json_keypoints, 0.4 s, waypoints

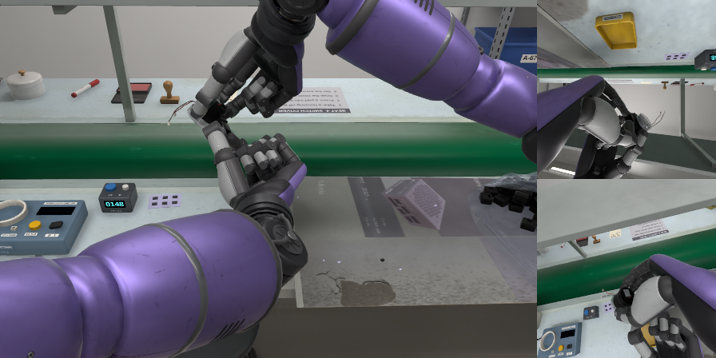R 847 -186 251, 45 50 -74, 33 -86 -39, 49, tips 26 43 217, 41 119 219, 11 118 218, -18 75 98, -39 74 89. L 800 -176 219, 85 -27 46, -12 75 65, 7, tips 30 -59 195, 30 -105 199, 11 -79 110, -18 -75 98, -39 -73 89. Camera 226 309 626, 56 -60 -57, -72 -69 1
{"right": {"points": [793.1, -246.4, 339.5, 835.8, -156.4, 264.3, 858.4, -215.5, 237.7], "thumb": [26.2, 43.4, 217.3], "index": [41.4, 118.5, 219.1], "middle": [11.2, 118.0, 218.5], "ring": [-17.8, 74.7, 98.0], "little": [-38.6, 73.8, 89.2]}, "left": {"points": [697.7, -144.1, 164.6, 797.9, -166.2, 228.2, 801.1, -186.1, 210.7], "thumb": [30.5, -59.1, 195.5], "index": [30.3, -104.9, 198.8], "middle": [11.4, -79.2, 109.6], "ring": [-17.5, -75.4, 97.9], "little": [-38.9, -73.3, 88.6]}}

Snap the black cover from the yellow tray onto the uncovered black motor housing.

{"right": {"points": [793.1, -246.4, 339.6, 838.2, -162.7, 261.6, 856.0, -209.1, 240.6], "thumb": [28.2, 66.7, 211.6], "index": [39.6, 105.8, 216.1], "middle": [11.0, 106.5, 214.8], "ring": [-18.1, 75.3, 97.3], "little": [-37.7, 73.7, 89.3]}, "left": {"points": [698.0, -154.6, 165.7, 798.7, -179.2, 227.0, 801.0, -194.1, 213.9], "thumb": [32.3, -75.2, 188.9], "index": [33.1, -89.0, 191.0], "middle": [11.4, -79.2, 109.5], "ring": [-18.1, -75.3, 98.2], "little": [-38.2, -73.3, 88.7]}}
